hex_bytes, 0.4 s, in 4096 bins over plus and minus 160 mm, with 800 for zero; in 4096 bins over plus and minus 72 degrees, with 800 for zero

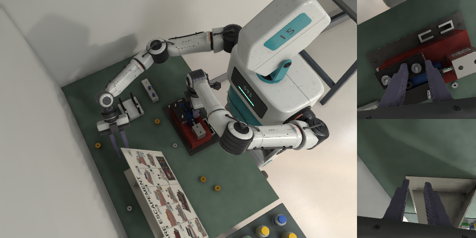R -257 1233 415, 22 75 -63, 95 0 32, 30. L 57 1182 598, 0 100 0, 23 0 -97, 34. Base. Camera 2118, -1 91 42, 100 1 0

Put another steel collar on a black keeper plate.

800800800800800800C4A7F78066E7800800800BB0800800800
